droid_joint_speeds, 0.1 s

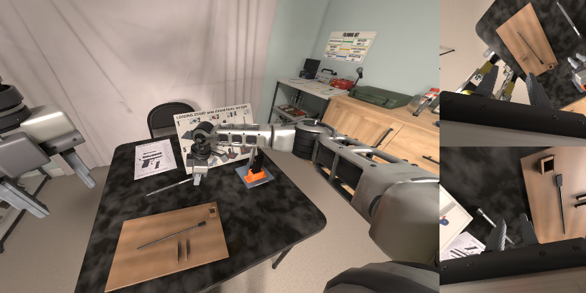R joints 74 28 -87 83 -99 73 156, 501 -83 837, 5 20 -98, -98 21 -1, 26. L joints 110 44 -82 120 -66 101 -66, 334 142 1089, 0 0 -100, 57 -82 0, 50. Torso joints 399. Base. Camera 120 -32 1285, 74 -29 -61, -36 -93 0

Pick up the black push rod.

[-0.33, 0.40, -0.18, 0.95, -0.38, -0.31, 0.11, 0.76, 0.00, 0.00, 0.00, 0.00, 0.00, 0.00, 0.01, 0.55, 0.000, 0.000, 0.000, 0.00]
